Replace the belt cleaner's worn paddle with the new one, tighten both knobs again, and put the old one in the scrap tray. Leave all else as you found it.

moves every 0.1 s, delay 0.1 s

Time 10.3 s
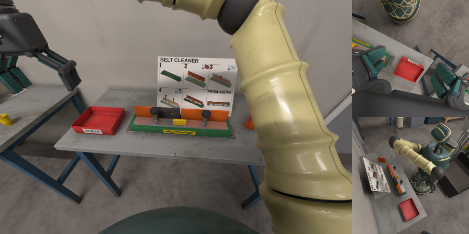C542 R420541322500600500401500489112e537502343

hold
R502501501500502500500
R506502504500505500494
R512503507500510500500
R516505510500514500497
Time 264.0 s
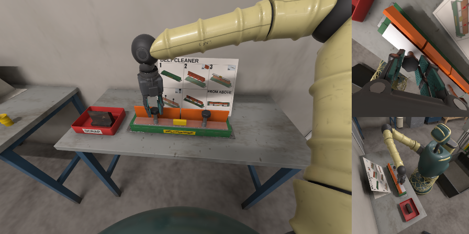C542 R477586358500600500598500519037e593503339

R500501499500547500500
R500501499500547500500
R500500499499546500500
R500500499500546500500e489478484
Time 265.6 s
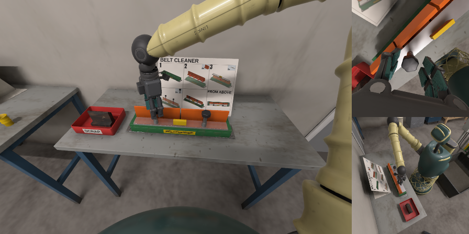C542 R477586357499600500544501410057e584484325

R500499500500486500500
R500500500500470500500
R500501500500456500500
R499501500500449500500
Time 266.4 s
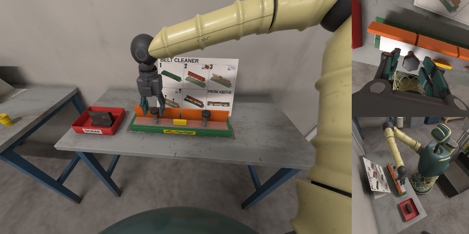C542 R477586357500600500600500500057e591499336

R500500500500447500500
R499500500500447500500
R500500500500448500500
R500500500500448500500e505525514
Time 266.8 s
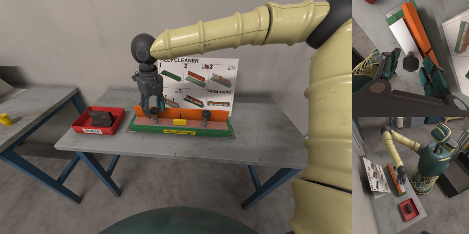C542 R477586358500600500570500571057e594510343

R500500500500448500500
R500501500500448500500
R500501500500448499500
R499501500500448499500e500523511
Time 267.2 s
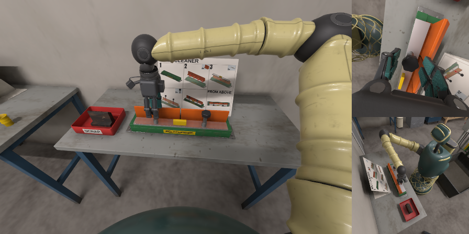C542 R476586358500600500499500600057e596520348

R499501500500448500500
R500501500500447500500
R500500500500448500500
R499500500500447499500e499520509
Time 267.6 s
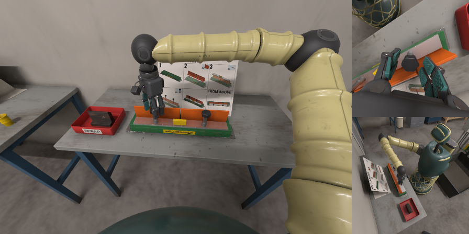C542 R476586357500600500428500570057e597529352

R499500500500448499500
R500500500500448500500
R500499499500447500500
R500499499500447500500e498519507
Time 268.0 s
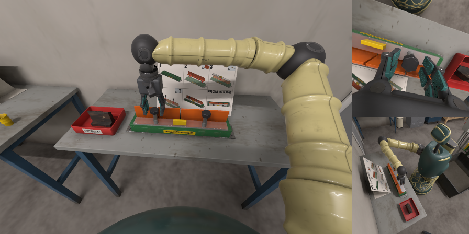C542 R476586357500600500401500488057e597538356

R499500499500448499500
R500501500500448499500
R500500500500451500500e498516505
R500500500500470500500
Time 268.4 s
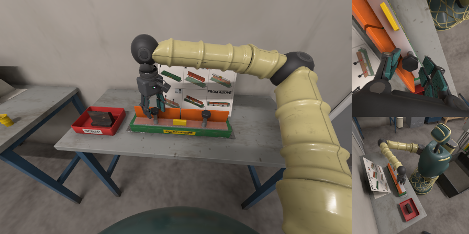C542 R477586357500600500430500428057e596544358

R500500500500490500500
hold
R500500499500500500460
R500500500500500500460
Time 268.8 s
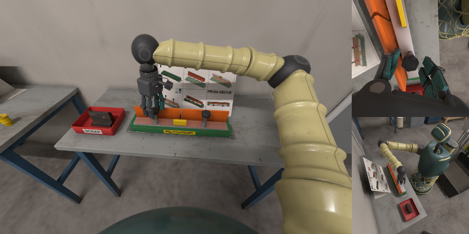C542 R477586357500600500444500417057e596547359

R499500500500500500460
R499500499500500500462
hold
hold
R499500499500522500500
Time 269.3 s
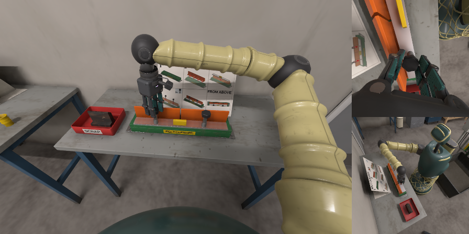C542 R477586357500600500444500417038e596547359

R499500499500544500500e501488496
R499501499500552500500
R499501500500552500500
R499501500500552500500
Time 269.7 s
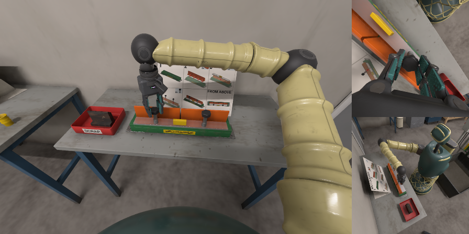C542 R476586357500600500407500464038e596542357

R499501500500552500500e501484494
R499500500500552500500
R499500500500552500500
R499500500500553500500e500483493
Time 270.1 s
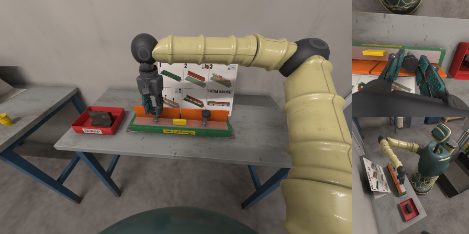C542 R476586357500600500413500549038e597532353

R499500500500552500500
R500500500500552500500
R500500500500552500500
R500500499500553500500e499481492
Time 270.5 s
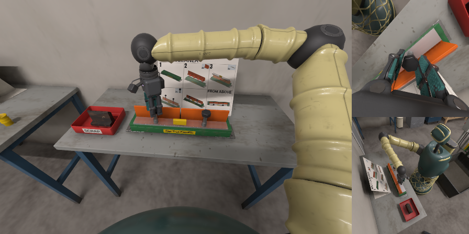C542 R476585358500600500473500596038e597523350

R500501499500552500500
R500501499500552500500
R500501499500549500500
R500501499500531500500
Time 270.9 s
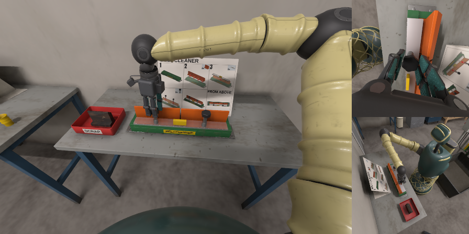C542 R477586358500600500540500592038e596517347

R500501499500511500500
hold
hold
R500501499500507500500
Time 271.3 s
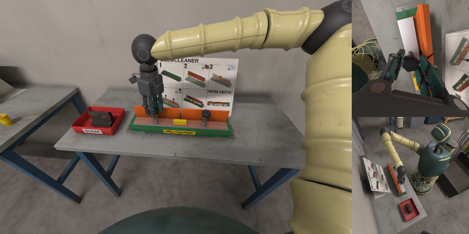C542 R477586358500600500556500583038e596514345

R500500499500515500500
R499500499500518500500e498495498
R499500499500519500500
R499500499500519500500
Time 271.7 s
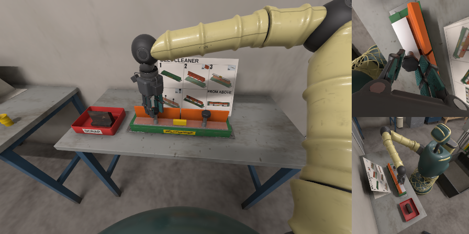C542 R477586358500600500572500569038e595512344

R499500500500517500500
R500500500500510500500
hold
hold
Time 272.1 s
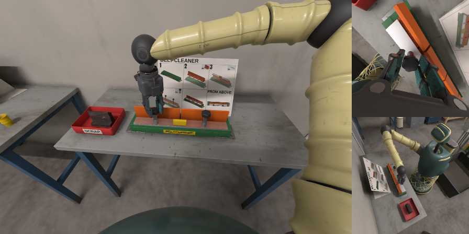C542 R477586358500600500584500553038e595509342

R500500500500508500500
R500500499500516500500
R500500499500519500500
R500500499500519500500
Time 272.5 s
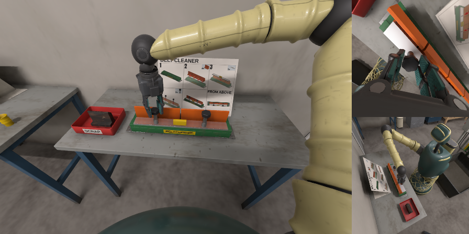C542 R477586358500600500593500537038e594506341

R500500499500519500500
R499500499500517500500
R499499500500511500500
hold
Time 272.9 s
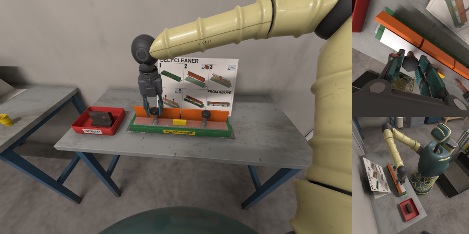C542 R477586358500600500599500516038e593503339

hold
hold
hold
R500500499500508500500
R499500499500516500500e498495497
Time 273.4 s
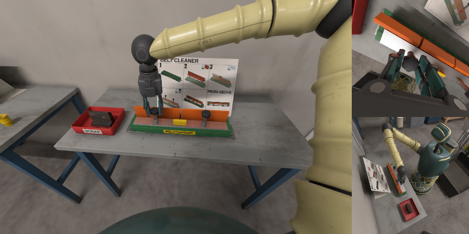C542 R477586358500600500599500513038e593503339

R499500499500519500500
R499500499500519500500
R499500499500519500500
R499500499500518500500
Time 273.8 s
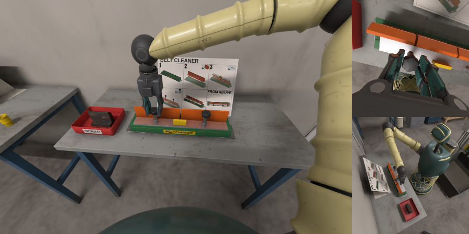C542 R477586358500600500599500483038e591499336

R500500499500512500500
hold
hold
R500500499500509500500
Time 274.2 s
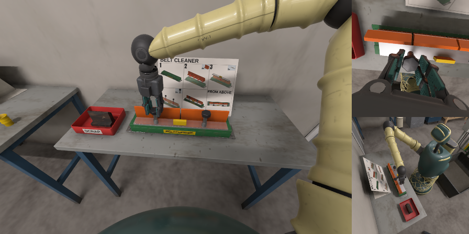C542 R477586357500600500596500473038e591497335

R500500500500516500500
R500500500500519500500
R500500499500520500500
R500500499500519500500
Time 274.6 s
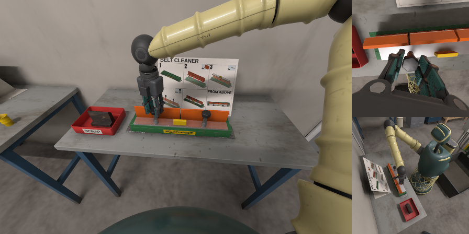C542 R477586357500600500588500453038e589495333

R500500499500518500500
R500500499500512500500
hold
hold
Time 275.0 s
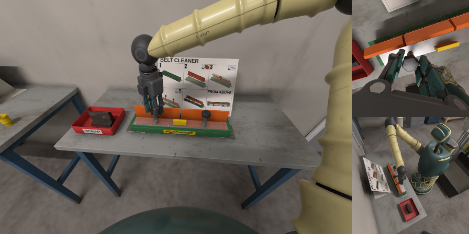C542 R477586357500600500577500437038e588491330

R500500499500507500500
R500499499500513500500
R500499499500515500500e498495495
R500499499500514500500
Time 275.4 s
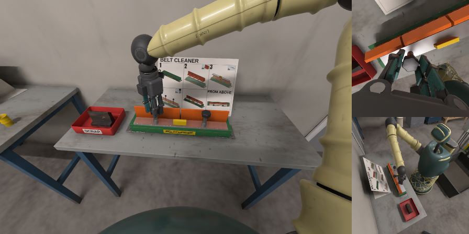C542 R477586357500600500568500427038e587489329

R500499499500509500500
hold
R500499499500502500500
hold
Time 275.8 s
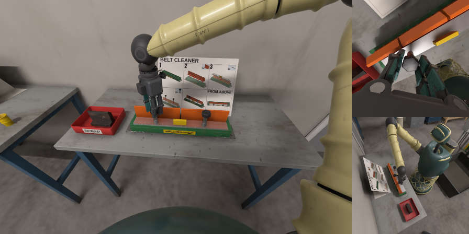C542 R477586357500600500563500422038e586488328

R500499499500502500500
R500499499500507500500
R500499499500513500500
R500499499500515500500
R500499499500514500500
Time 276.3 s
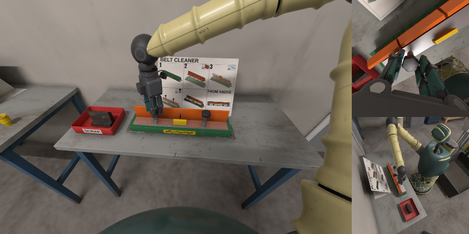C542 R477586357500600500556500417038e585487327

R500499499500510500500
hold
hold
R500499499500507500500
